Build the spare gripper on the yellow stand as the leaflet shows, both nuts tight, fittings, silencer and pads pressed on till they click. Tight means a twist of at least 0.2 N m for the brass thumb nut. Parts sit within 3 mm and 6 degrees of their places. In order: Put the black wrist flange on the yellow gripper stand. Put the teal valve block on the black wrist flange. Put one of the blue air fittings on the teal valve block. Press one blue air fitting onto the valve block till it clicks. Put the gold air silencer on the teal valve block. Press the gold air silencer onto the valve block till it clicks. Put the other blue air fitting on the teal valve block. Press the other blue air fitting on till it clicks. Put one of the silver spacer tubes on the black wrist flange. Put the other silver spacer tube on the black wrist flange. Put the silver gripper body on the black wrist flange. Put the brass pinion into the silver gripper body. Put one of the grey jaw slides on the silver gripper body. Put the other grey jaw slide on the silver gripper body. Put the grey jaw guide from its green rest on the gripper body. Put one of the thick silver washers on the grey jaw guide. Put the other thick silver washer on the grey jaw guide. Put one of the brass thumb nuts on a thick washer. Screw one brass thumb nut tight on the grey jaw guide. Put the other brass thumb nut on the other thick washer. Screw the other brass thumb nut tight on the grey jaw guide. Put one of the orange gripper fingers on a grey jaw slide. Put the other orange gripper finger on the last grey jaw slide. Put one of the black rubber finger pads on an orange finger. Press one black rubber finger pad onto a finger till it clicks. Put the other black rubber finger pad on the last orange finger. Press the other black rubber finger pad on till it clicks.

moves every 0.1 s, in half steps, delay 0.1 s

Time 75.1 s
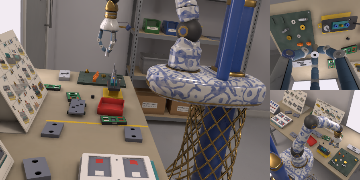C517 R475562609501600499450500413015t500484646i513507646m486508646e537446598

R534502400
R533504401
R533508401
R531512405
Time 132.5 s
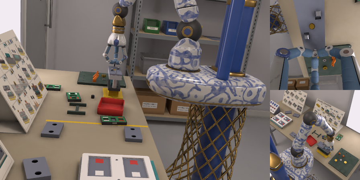C517 R484577604500600499413501549014t500485632i513507633m487507633e530448594

R500502500
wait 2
Rt500502499m505497496
R500500500
R500508500503500500500
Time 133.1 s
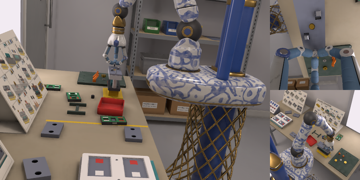C517 R484577604500600499413501549014t500485632i513507633m487507633e530448594

R500516500
R500516500
R500512500
hold
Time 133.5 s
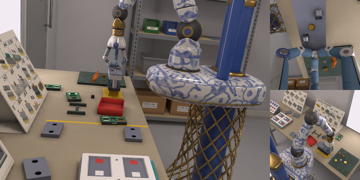C517 R484581604500600500413500549014t500485633i513507633m487507632e527449594

hold
R500500500
hold
Rt500502499i496499498m504498498
Rt500501500i499499499m501499499
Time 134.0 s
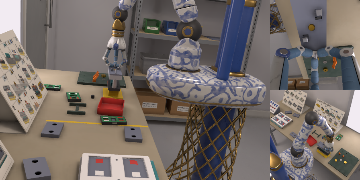C517 R484581604500600500413500549014t500485633i513507632m487506632e527449594

Rt500499500i501500500m499500500
Rt500498500i501501500m499501500
Rt500497500i502501500m498501500
Rt500495500i505503500m495503500
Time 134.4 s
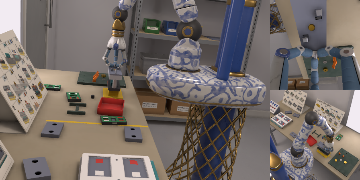C517 R484581604500600500413500549016t500484633i514507632m486507632e527449594

Ri504503500m496503500
hold
hold
Rm499501500
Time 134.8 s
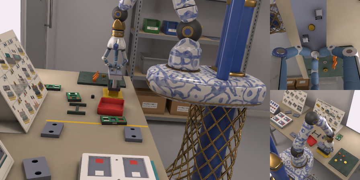C517 R484581604500600500413500549025t500479633i518510633m482510633e527449594

R500496500
R500482500
R500466503500496500500t500499500i501501500m499501500
R493458519500476500500
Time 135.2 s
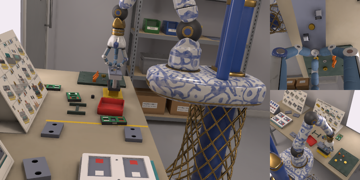C517 R484577604500600500412500547026t500479633i518510633m482510633e530448593

R485460537499452499500
R477476553499432499500
R474496564500422500500
R470518572500420500500
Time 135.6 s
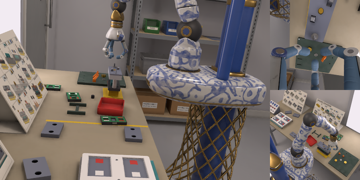C517 R478572617500600499400500494028t500478633i519511633m481511633e531448599

R469540576501428499500e459536566
R471560569501448499500
R474576558501470501500
R479584548501486501500
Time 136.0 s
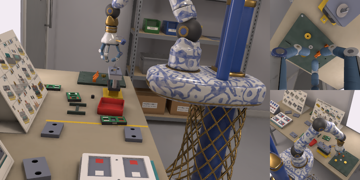C517 R473584629501600499408501462028t500478633i519511633m481511633e521458613

R482586543501496501500
R485566532
R492544521
R497522508
